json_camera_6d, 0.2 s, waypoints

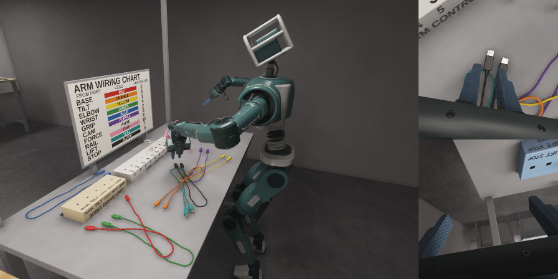R -13 -269 1652, -63 61 47, -31 36 -88, 110. L -166 82 1138, -20 62 76, 93 -11 34, 22. Base. Camera 598, 3 -92 -39
{"right": {"position": [-0.013, -0.269, 1.652], "rotation": [0.710, 0.703, 0.040, -0.305, 0.358, -0.882], "gripper": 0.110}, "left": {"position": [-0.166, 0.082, 1.138], "rotation": [-0.292, -0.777, 0.557, 0.934, -0.107, 0.340], "gripper": 0.022}, "base": [0.000, 0.000, 0.000]}

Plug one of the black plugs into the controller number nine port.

{"right": {"position": [-0.013, -0.269, 1.652], "rotation": [0.710, 0.703, 0.040, -0.305, 0.358, -0.882], "gripper": 0.110}, "left": {"position": [-0.165, 0.085, 1.138], "rotation": [-0.306, -0.770, 0.559, 0.931, -0.118, 0.346], "gripper": 0.022}, "base": [0.000, 0.000, 0.000]}
